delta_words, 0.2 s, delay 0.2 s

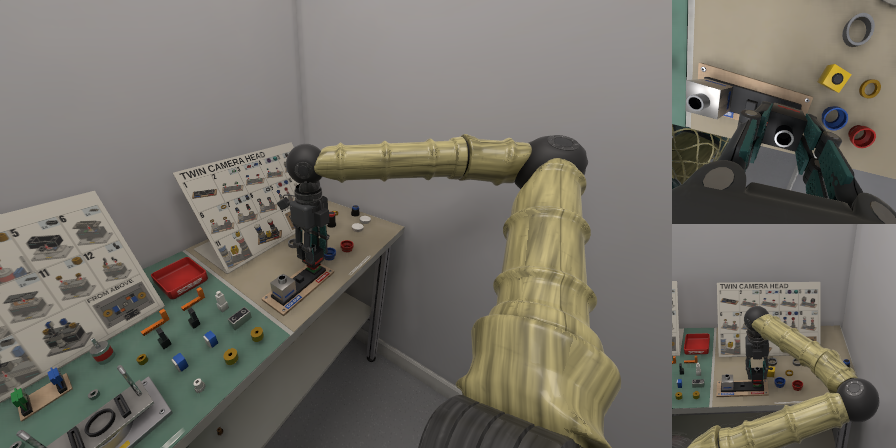R -62 406 548, 1 100 0, 61 -1 79, 42. Base. Head -41 31. Camera 492, 0 51 86, 100 0 0

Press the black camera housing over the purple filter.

R right 1 down 11 close 13 B500500500 E500500
